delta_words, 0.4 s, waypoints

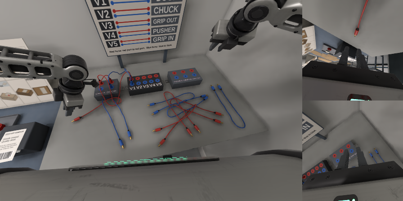R 274 237 417, 12 82 56, 98 0 -20, 24. L -344 370 190, -54 79 -28, 57 10 -82, 23. Base. Head -3 57. Camera 464, 0 84 54, 100 0 0

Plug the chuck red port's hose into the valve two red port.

R right 0 L left 3 down 75 away 1 tipnear 1 cw 1 tipleft 2 B500500500 E500499
